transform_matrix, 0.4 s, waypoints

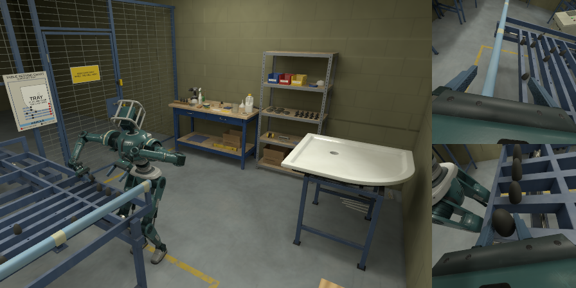R 286 -246 63, -14 81 -57, 99 17 0, 40. L 493 278 319, 85 -9 -52, -10 -99 1, 110. Base. Camera 1512 1528 1141, -82 -43 -37, -46 89 0
right matrix: -0.097 0.986 -0.138 0.286 0.565 0.169 0.808 -0.246 0.819 0.000 -0.573 0.063; gripper: 0.040
left matrix: 0.521 -0.103 0.847 0.493 -0.046 -0.995 -0.093 0.278 0.852 0.010 -0.523 0.319; gripper: 0.110
base: 0.000 0.000 0.000

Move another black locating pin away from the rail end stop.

right matrix: -0.097 0.986 -0.138 0.286 0.565 0.168 0.808 -0.246 0.819 0.000 -0.573 0.053; gripper: 0.001
